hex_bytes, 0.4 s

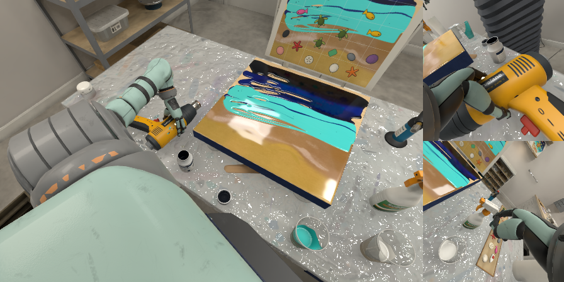R 436 406 52, 0 100 -1, 61 0 79, 0, tips 27 65 79, 24 92 102, 5 34 54. L -179 624 467, -29 94 -17, -75 -11 65, 64, tips 12 -2 105, 17 -81 106, 3 -76 107. Base. Head 48 55. Camera 668, -4 84 54, 100 4 0

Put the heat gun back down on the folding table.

800800800800800800FFF8008008008008008008008008007E17F885B7EC7FE801622800800800800800800800800800800800800800800
